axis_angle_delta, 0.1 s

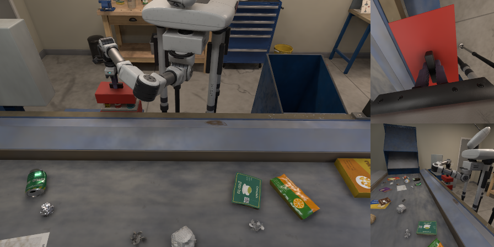R 368 -330 1083, 0 0 -100, -96 -26 0, 16. Base. Camera 1294 300 1756, -72 -19 -67, -26 96 1

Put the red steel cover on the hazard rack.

position: 0.0 0.5 -1.9; rotation: 0.75 0.66 -0.04 0.2; gripper: 0.1
base: 0.0 0.0 0.0
